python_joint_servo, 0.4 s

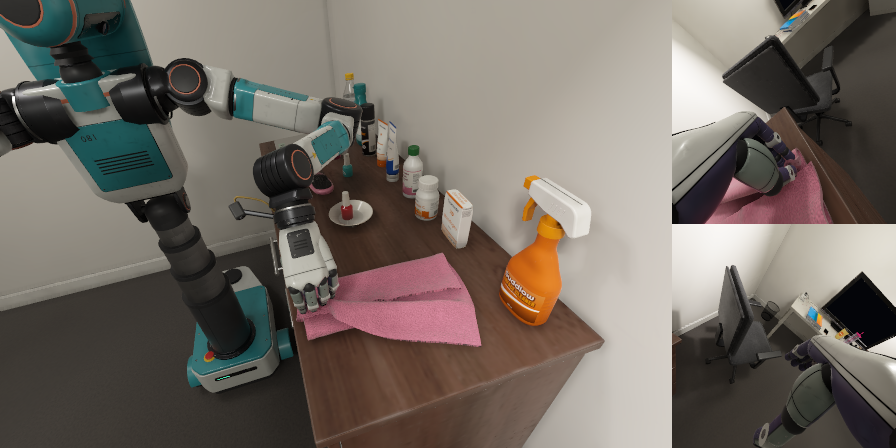R joints 94 10 -52 86 48 -112 55, 584 17 335, 0 0 -100, 100 0 0, 93, tips 15 -10 122, 21 103 119, 4 105 123, -13 105 119, -28 102 98. L joints 37 68 -34 115 51 -68 39, 520 331 52, 1 0 -100, -100 1 -1, 0, tips 15 -36 122, 22 -52 120, 5 -50 124, -12 -48 120, -28 -50 106. Torso joints 370. Camera 864 333 459, -79 15 -60, 26 96 -11
right.servo_j([1.645, 0.176, -0.910, 1.506, 0.843, -1.947, 0.964])
right.gripper.move(0.093)
right.move_thumb(0.015, -0.010, 0.122)
right.move_index(0.021, 0.103, 0.119)
right.move_middle(0.004, 0.105, 0.123)
right.move_ring(-0.013, 0.105, 0.119)
right.move_little(-0.028, 0.102, 0.098)
left.servo_j([0.639, 1.186, -0.591, 2.008, 0.887, -1.181, 0.673])
left.gripper.move(0.000)
left.move_thumb(0.015, -0.036, 0.122)
left.move_index(0.022, -0.052, 0.120)
left.move_middle(0.005, -0.050, 0.124)
left.move_ring(-0.012, -0.048, 0.120)
left.move_little(-0.028, -0.050, 0.106)
torso.move(0.370)

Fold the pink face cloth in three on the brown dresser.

right.servo_j([1.646, 0.173, -0.910, 1.504, 0.842, -1.946, 0.963])
left.servo_j([0.568, 1.240, -0.584, 2.051, 0.879, -1.133, 0.724])
left.move_thumb(0.017, -0.061, 0.111)
left.move_index(0.020, -0.040, 0.115)
left.move_middle(0.005, -0.041, 0.120)
left.move_ring(-0.012, -0.047, 0.120)
left.move_little(-0.027, -0.051, 0.106)
